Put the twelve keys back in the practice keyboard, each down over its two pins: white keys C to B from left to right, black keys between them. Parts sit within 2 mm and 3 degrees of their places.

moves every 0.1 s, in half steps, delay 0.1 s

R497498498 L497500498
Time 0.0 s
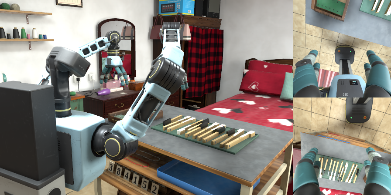C514 R526550514500600500411500546112t519434631i519566631m481566631r481434631e516531448 L460557575501600500589500455111t519566631i519434631m481434631r481566631e399539545

R497494498 L497496498
R497484498e501486503 L497484498e502488501
R497468501e501468503 L498468499e502470501
R497452501e501452503 L497452501e502452501
R496438499e498442506 L497438501e508446498
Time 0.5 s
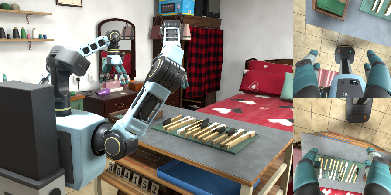C514 R526548514500600500411500546112t519434631i519566631m481566631r481434631e516529448 L460555575500600500589500455111t519566631i519434631m481434631r481566631e400537545

R497428498e494440508 L496430499e515442489
R497432498e495442507 L497432498e512442489
R498438499e498444506 L497438498e507444493
R498444499e501446503 L497444498e502446501
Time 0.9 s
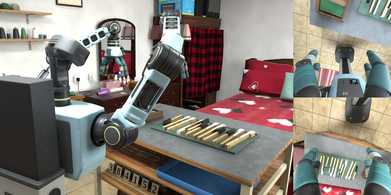C514 R526536514500600500411500546112t519434631i519566631m481566631r481434631e515517449 L460543575500600500589500455111t519566631i519434631m481434631r481566631e401525543

R497446501e502446501 L498448499e499448504
R496446499e502444501 L498446499e499448504
R497444498e500444500 L497444498e501446503
R497442498e499444502 L497442498e503444499
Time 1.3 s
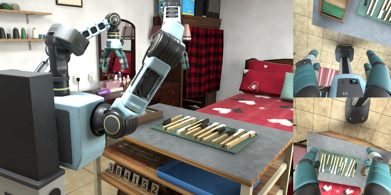C514 R526527515500600500411500546112t519434631i519566631m481566631r481434631e516508448 L460534575500600501589500455111t519566631i519434631m481434631r481566631e401516544

R497444498e501444503 L496446499e499448504
R497454498e504448498 L496454499e492448509
R496468499e505460496 L496470499e490460510
R497484501
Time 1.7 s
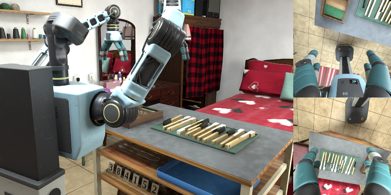C514 R526519514500600500411500546112t519434631i519566631m481566631r481434631e516501448 L460527575500600501589500455111t519566631i519434631m481434631r481566631e400509544

hold
R498498499
hold
hold
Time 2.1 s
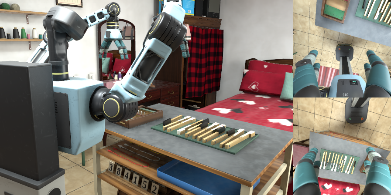C514 R526517515500600500411500546112t519434631i519566631m481566631r481434631e516498448 L460525575500600500589500455111t519566631i519434631m481434631r481566631e399506545

L497498498
B501499505
B502496513
B504492523
B505489532
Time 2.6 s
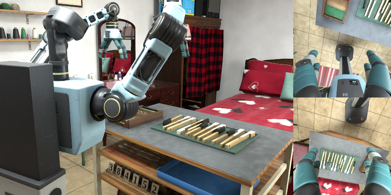C514 R525517516500600500410500544112t519434631i519566631m481566631r481434631e517498449 L458525575500600501590500456111t519566631i519434631m481434631r481566631e399506545

B507487541
B509485550
B510482558
B511480565
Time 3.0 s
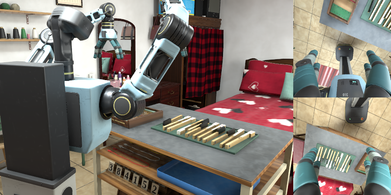C514 R525517528500600500406500534112t519434631i519566631m481566631r481434631e524498461 L452525579500600501594500467111t519566631i519434631m481434631r481566631e396506542

B513478571
B514477576
B515476580
B515475583
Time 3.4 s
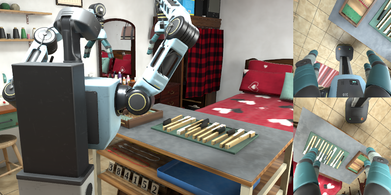C514 R520517549500600500401500515112t519434631i519566631m481566631r481434631e532498483 L438525584500600501599500486111t519566631i519434631m481434631r481566631e390506537

B516474585
B516474585
B516474585
B515474583
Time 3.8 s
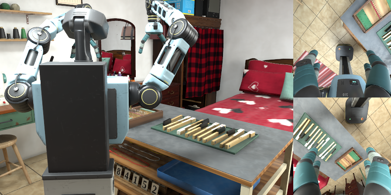C514 R508517572500600500400500490112t519434631i519566631m481566631r481434631e536498511 L420525587500600501599500510111t519566631i519434631m481434631r481566631e385506529

B514475581
B514477577
B513478572
B512479566
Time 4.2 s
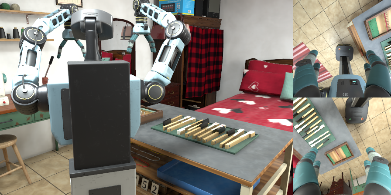C514 R492517591500600500406500467112t519434631i519566631m481566631r481434631e534498538 L403525585500600501594500533111t519566631i519434631m481434631r481566631e383506520

B510482559
B509484552
B507487544
B506489535
